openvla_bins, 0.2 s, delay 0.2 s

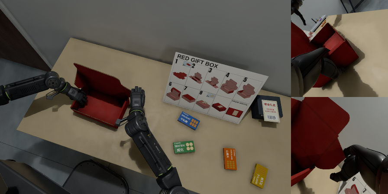R -49 3 926, 0 -8 100, -1 -100 -8, 50, tips 13 8 104, 17 71 106, 4 71 105, -10 71 102, -23 73 92. L -359 29 1090, 0 39 92, -93 -33 14, 4, tips 14 -32 103, 19 -48 103, 4 -49 103, -11 -49 102, -23 -50 92. Base. Camera 1027, 0 -39 -92

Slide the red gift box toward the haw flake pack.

118 133 126 132 128 129 161 128 128 128 129 128 128 128 128 128 128 128 128 128 128 128 128 128 128 128 128 128 0 128 128 128 128 128 128 128 128 128 128 128 128 128 128 128 128 128 128
